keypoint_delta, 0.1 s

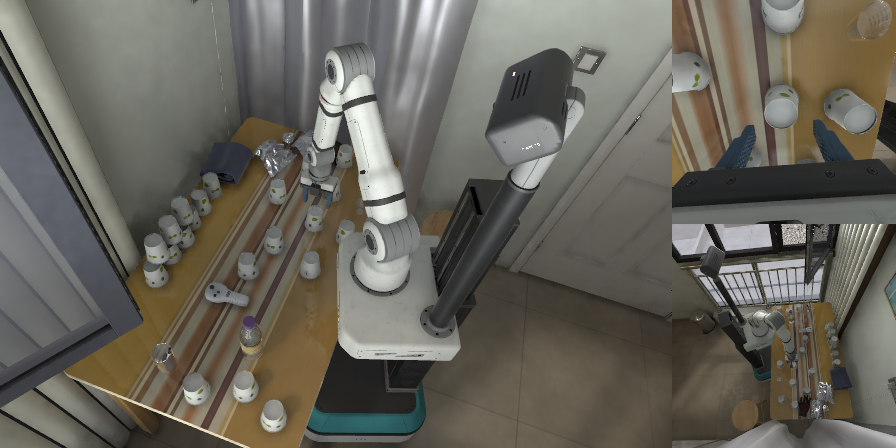R 39 1163 1003, 0 100 0, 96 0 -29, 71. Base. Camera 1297, 7 79 61, 100 -9 0

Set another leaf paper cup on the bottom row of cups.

R499517501500500500500500500 B500500500
